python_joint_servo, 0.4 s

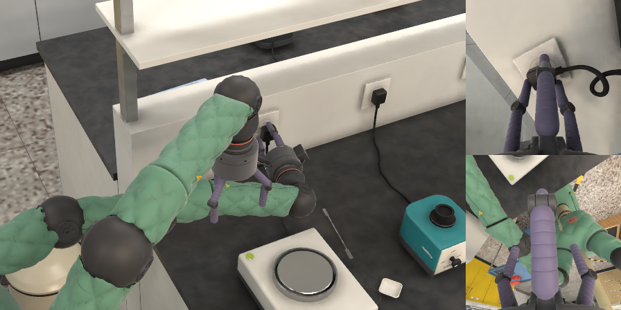R joints -34 25 6 68 -17 93 35, 495 9 337, 0 0 -100, 0 -100 0, 102. L joints -2 76 15 18 -111 85 18, 797 369 128, 23 97 -3, 1 -3 -100, 45. Torso joints 148. Camera -19 -892 1351, 37 66 -65, 89 -46 4
right.servo_j([-0.596, 0.440, 0.102, 1.179, -0.290, 1.620, 0.611])
right.gripper.move(0.102)
left.servo_j([-0.035, 1.333, 0.256, 0.311, -1.936, 1.483, 0.313])
left.gripper.move(0.045)
torso.move(0.148)

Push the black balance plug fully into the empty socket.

left.servo_j([-0.021, 1.317, 0.265, 0.318, -1.944, 1.473, 0.315])
left.gripper.move(0.034)
